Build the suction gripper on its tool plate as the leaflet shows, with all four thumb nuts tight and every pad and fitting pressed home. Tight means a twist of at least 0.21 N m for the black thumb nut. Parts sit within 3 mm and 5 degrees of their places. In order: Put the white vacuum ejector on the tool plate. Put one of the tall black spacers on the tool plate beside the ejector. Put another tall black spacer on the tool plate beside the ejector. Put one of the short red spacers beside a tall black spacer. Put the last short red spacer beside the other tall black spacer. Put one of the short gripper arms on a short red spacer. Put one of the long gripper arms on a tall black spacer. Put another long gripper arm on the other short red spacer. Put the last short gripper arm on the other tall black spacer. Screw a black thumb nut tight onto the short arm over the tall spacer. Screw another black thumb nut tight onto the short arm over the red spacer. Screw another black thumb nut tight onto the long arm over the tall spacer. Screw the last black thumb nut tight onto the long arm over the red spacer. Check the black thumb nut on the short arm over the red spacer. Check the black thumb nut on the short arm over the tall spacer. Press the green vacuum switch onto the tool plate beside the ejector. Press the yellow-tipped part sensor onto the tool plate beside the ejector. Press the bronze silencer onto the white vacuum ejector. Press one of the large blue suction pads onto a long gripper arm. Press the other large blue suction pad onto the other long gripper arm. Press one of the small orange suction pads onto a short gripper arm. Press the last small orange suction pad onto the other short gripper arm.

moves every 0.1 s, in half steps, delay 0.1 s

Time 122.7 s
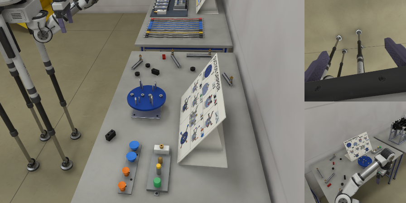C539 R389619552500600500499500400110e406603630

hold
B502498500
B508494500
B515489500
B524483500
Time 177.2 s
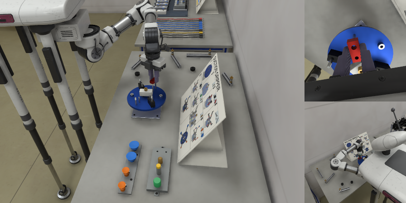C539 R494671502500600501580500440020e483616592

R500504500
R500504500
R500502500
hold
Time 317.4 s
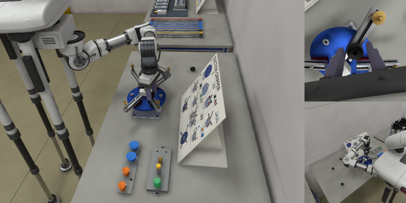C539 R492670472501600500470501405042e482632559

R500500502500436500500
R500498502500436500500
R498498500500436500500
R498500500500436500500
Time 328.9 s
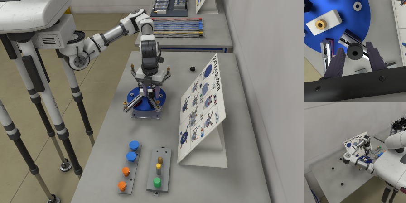C539 R492670472499600502597501475042e478617560

R500500500500434498500
R498500499500436500500
R498498500500436500500
R500500500500436500500
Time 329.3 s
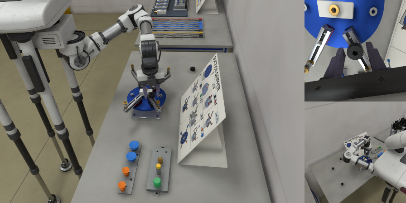C539 R492670472499600502596501527042e476610560

R500500500500450500500
R500500500500474500500
hold
R500500500
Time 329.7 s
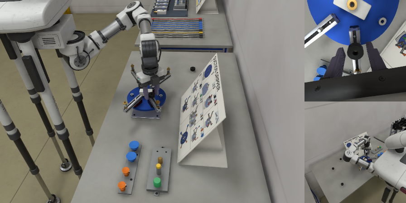C539 R492670472499600501584500554042e475608560

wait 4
R500500500500500500493
hold
hold
R500500500500500500493
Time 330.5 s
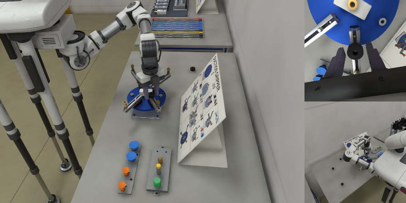C539 R492670472499600501584500554036e475608560

hold
R500500500500500500493
hold
hold
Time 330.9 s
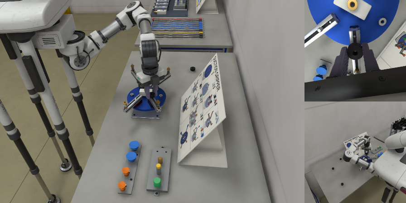C539 R492670472499600501584500554027e475608560

hold
R500500500500500500493
R500500500500500500504
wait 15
R500500500500518500500
R500500500500550500500
R500500500500574500500
R500500500500582500500
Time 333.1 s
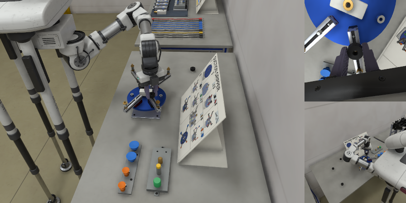C539 R492670472499600502592500540027e475610560

R500500500500584500500
R500500500500584500500
R500500500500584500500
R500500500500582500500
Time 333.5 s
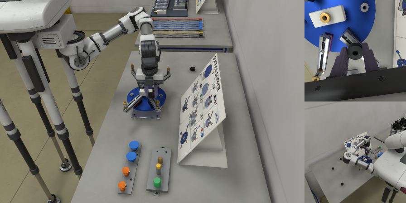C539 R492670472500600502598500482027e478616560

R500500500500582502500
R500500500500584502500
R500500500500584500500
R500500500500584500500
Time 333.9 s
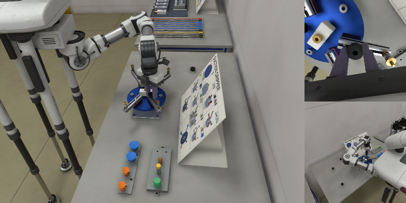C539 R492670472501600502571501430027e480621560

R500500500500584502500
R500500500500584502500
R500500500500582500500
R500500500500582500500
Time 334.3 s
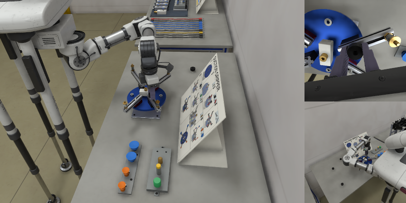C539 R492670472501600501519501402027e481627560

R500500500500584500500
R500500500500584500500
R500500500500584500500
R500500500500584500500
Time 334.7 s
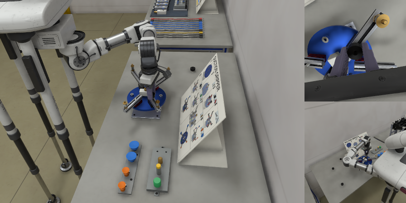C539 R492670472502600500461501408027e482631560

R500500500500584500500
R500500500500566500500
R500500500500534500500
hold
